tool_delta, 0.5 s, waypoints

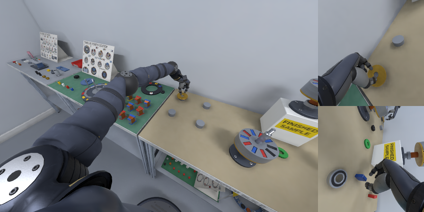R 736 461 126, 40 85 35, -66 0 76, 12, tips 15 28 125, 15 66 126, 7 43 73, -10 40 66, -21 39 59. L 173 461 633, 2 100 -3, -86 0 -50, 12, tips 15 -27 124, 15 -66 126, 6 -43 74, -10 -40 66, -21 -39 60. Base. Camera 524, 0 69 73, 100 0 0

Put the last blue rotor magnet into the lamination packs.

R504502505500500499499t500500500i500499500m500500500r500500500l501500500 L500500500500500500499t500500500i500500500m500500500r500500500l500500500
